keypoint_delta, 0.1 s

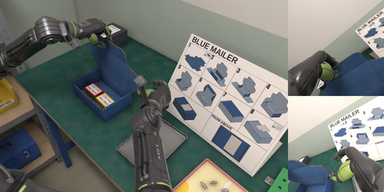R 12 550 621, -42 42 81, 89 0 46, 44, tips 15 17 124, 24 76 125, 6 76 125, -10 40 66, -21 39 59. L -134 472 777, 38 86 34, -64 51 -58, 0, tips 15 -39 124, 24 -51 126, 7 -51 125, -10 -40 64, -21 -40 58. Base. Camera 1506, 0 69 73, 100 0 0

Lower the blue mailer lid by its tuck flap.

R500500500t500500500i500500500m500500500r500500500l500500500 L486512487520487517523476520t505466481i495519491m498516490r500500497l501500498 B500500500
